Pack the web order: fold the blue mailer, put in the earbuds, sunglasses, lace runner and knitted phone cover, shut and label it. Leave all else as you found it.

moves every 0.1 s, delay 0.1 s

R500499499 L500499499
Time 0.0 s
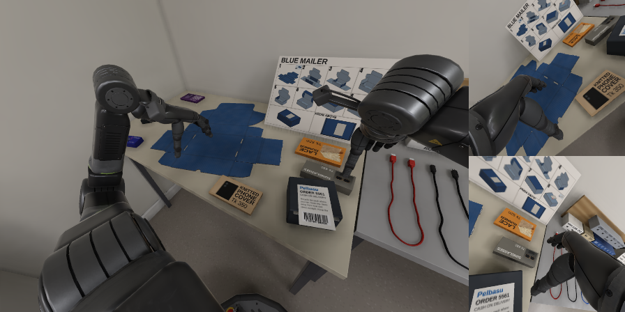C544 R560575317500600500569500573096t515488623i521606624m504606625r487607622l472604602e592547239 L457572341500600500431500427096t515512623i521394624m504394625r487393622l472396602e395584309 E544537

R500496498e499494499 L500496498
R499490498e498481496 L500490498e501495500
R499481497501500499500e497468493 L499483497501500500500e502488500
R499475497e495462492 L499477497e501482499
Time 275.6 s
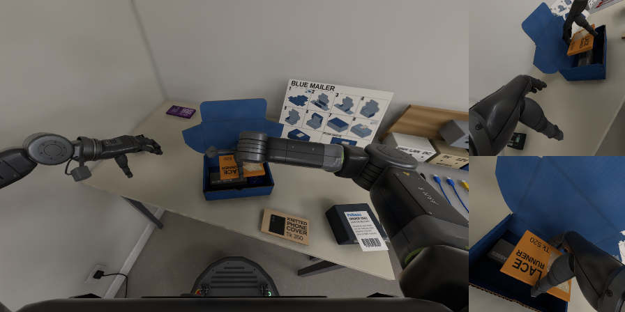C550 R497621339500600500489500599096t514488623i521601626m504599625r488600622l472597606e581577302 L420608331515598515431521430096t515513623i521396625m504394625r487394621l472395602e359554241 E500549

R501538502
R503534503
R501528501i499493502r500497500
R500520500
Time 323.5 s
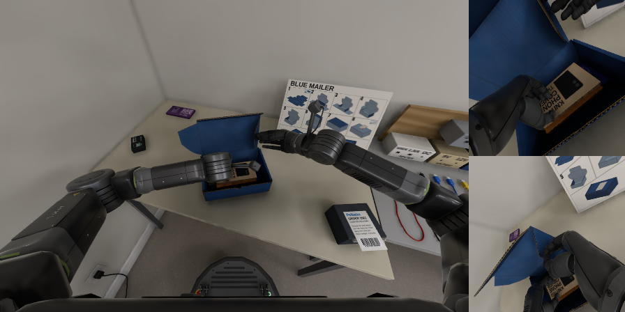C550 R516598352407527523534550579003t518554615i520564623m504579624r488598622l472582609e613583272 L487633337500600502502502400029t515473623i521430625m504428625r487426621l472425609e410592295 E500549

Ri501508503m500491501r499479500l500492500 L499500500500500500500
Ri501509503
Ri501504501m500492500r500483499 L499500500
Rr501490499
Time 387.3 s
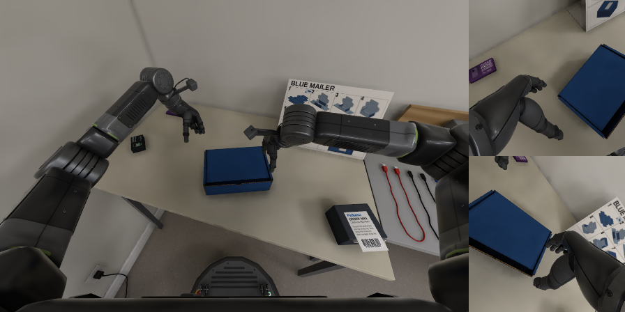C550 R527609335501599484493516599073t515503624i521591625m504591625r488591622l472593608e603556292 L454607364511589456466461414096t515512623i521394624m504394625r487393622l472396602e402575299 E500549

L462495490526528498500
L460496490526529497500
L467497491522524498500
L482498495512513499500
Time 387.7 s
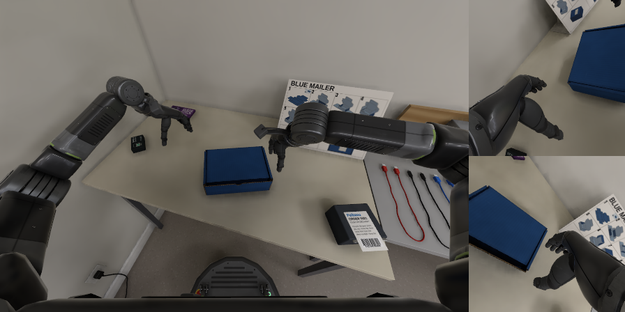C550 R530608335501599484493516598073t515503624i521591625m504591625r488591622l472593608e607555290 L439606362500599490433492426096t515512623i521394624m504394625r487393622l472396602e385578285 E500549

hold
L502499500500500500500
hold
hold
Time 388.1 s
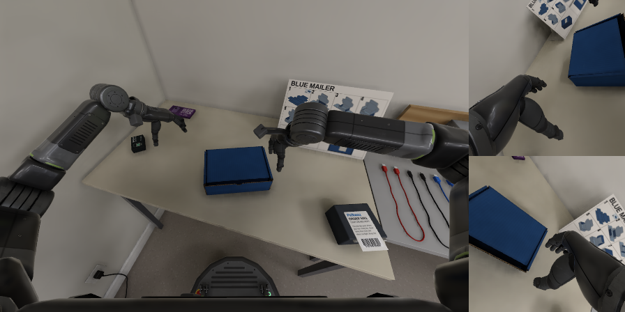C550 R530608335501599484493516598073t515503624i521591625m504591625r488591622l472593608e607555290 L434606361500600501425501434096t515512623i521394624m504394625r487393622l472396602e381579280 E500549

hold
hold
R501498499
R501498498 L500499498
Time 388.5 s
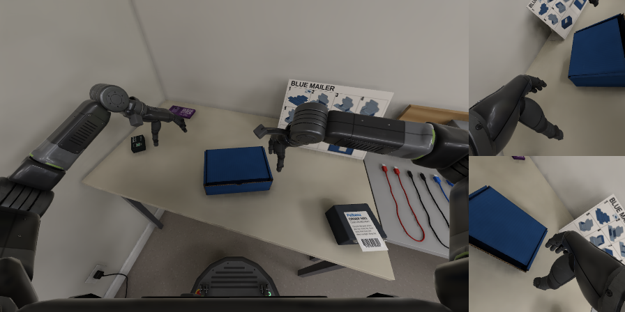C550 R530608335501599484493516598073t515503624i521591625m504591625r488591622l472593608e607555290 L434606361500600501425501433096t515512623i521394624m504394625r487393622l472396602e381579280 E500549

hold
hold
hold
hold
hold
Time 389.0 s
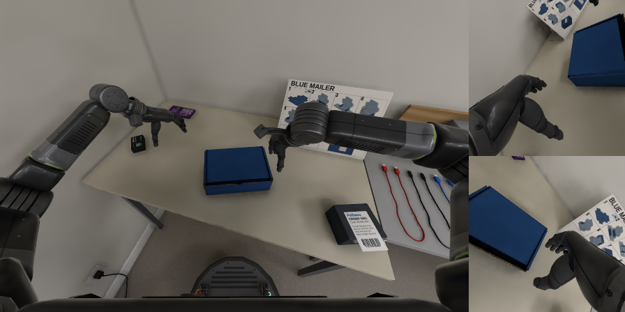C550 R530608334501599484493516598073t515503624i521591625m504591625r488591622l472593608e607555290 L434606361500600501425501433096t515512623i521394624m504394625r487393622l472396602e381579280 E500549

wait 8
B498501496
B491504484
B482508466
B474512451
B469515441
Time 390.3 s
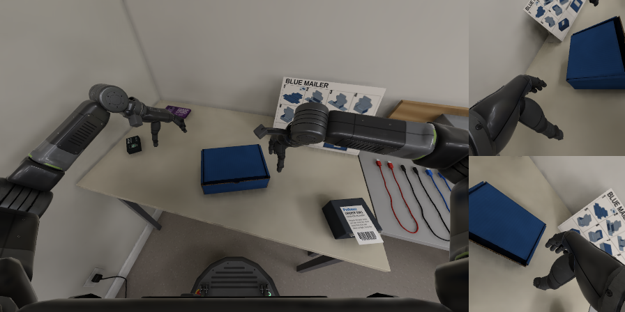C551 R530608333501599484493516598073t515503624i521591625m504591625r488591622l472593608e606555288 L434606360500600500425500433096t515512623i521394624m504394625r487393622l472396602e380579278 E500549

B468516439
B470515443
B477511456
B485506471
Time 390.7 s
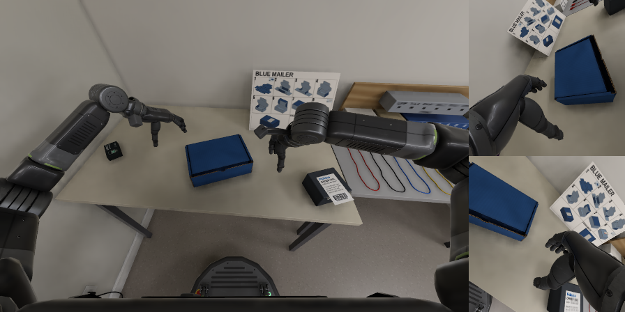C550 R530608335501599485493515599073t515503624i521591625m504591625r488591622l472593608e607555291 L434605361500600501425501433096t515512623i521394624m504394625r487393622l472396602e381579281 E500549

hold
hold
hold
hold
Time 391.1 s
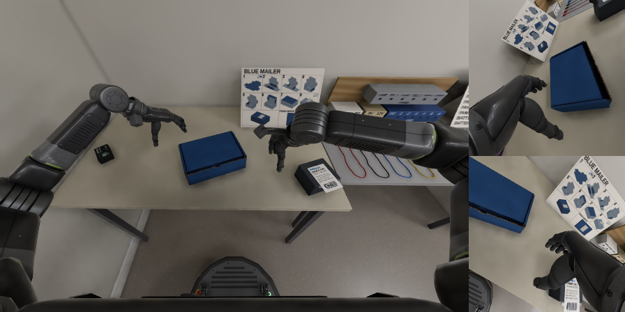C550 R530608335501599484493516599073t515503624i521591625m504591625r488591622l472593608e607555291 L434606361500600501425501433096t515512623i521394624m504394625r487393622l472396602e381579281 E500549

hold
R500498497
hold
hold
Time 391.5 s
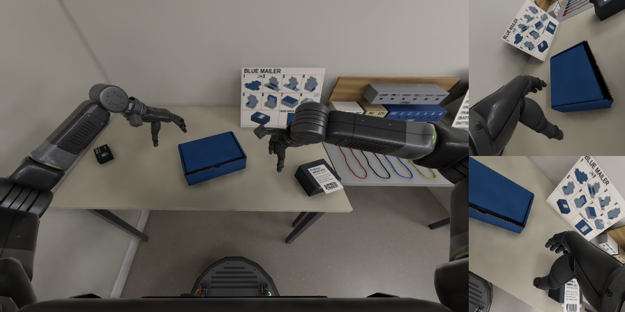C550 R530608334501599484493516598073t515503624i521591625m504591625r488591622l472593608e607555290 L434606361500600501425501433096t515512623i521394624m504394625r487393622l472396602e381579280 E500549

hold
hold
hold
hold
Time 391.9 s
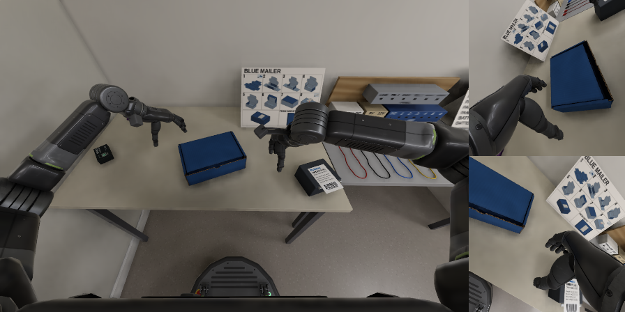C550 R531608334501599484493516598073t515503624i521591625m504591625r488591622l472593608e607555290 L434606361500600501425501433096t515512623i521394624m504394625r487393622l472396602e381579280 E500549

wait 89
Rt500499500i500501500
Rt500496500i501505500m500503500r500491499l501497501
Rt500490500i502507501m501509501r500469488l503475502
Rt500487499i502513499m502513500r501453465l507451486
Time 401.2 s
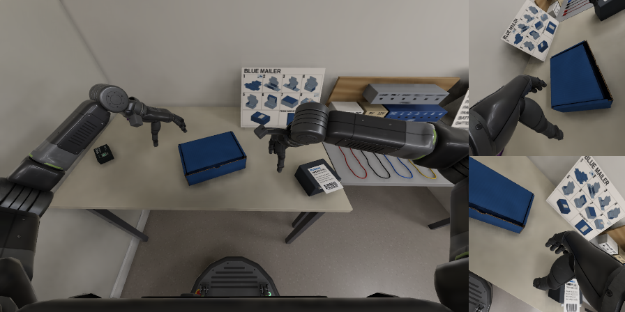C550 R531608334501599484493516598078t515500624i522594626m504592625r488585621l472590609e607555290 L434606361500600501425501433096t515512623i521394624m504394625r487393622l472396602e381579280 E500549

Ri502509499m502512500r502461453l506452462
Ri501506498r501482460l502474454
Rr501497479l500496469
Rt500499500i500501500l500502486
